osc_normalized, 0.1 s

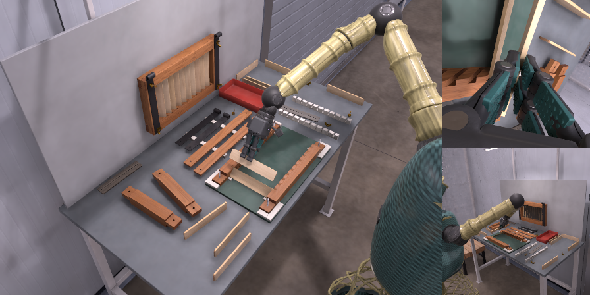R 681 -117 115, 14 61 -78, 17 76 62, 5. Base. Camera 331 848 1127, 31 -65 -69, -90 -43 0

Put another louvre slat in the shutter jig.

[-0.038, -0.102, -0.036, 0.046, -0.009, -0.003, 1.00, 0.000, 0.000, 0.000]
